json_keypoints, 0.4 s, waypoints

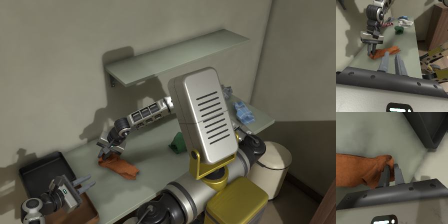R 531 140 33, 38 37 -85, 60 60 53, 14. L 353 275 141, 20 -94 -28, -91 -8 -40, 17. Base. Camera -303 468 917, 61 -52 -60, -65 -76 0
{"right": {"points": [485.9, 95.5, 135.3, 521.1, 129.8, 24.5, 541.2, 150.1, 42.3]}, "left": {"points": [328.6, 387.9, 174.2, 335.9, 273.6, 133.5, 370.0, 276.6, 148.7]}, "base": [0.0, 0.0, 0.000]}

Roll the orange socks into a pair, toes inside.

{"right": {"points": [485.6, 94.5, 138.0, 514.4, 123.3, 22.0, 546.5, 155.5, 50.3]}, "left": {"points": [328.8, 387.9, 174.3, 336.0, 273.7, 133.7, 370.2, 276.6, 148.8]}}
